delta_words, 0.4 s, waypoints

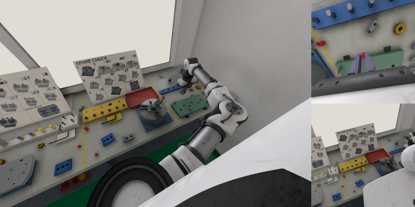R 204 522 568, 0 100 0, 90 0 43, 13. Base. Head -26 49. Camera 1434, 0 75 66, 100 0 0

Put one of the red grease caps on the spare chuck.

R left 29 up 70 near 30 ccw 7 close 12 B500500500
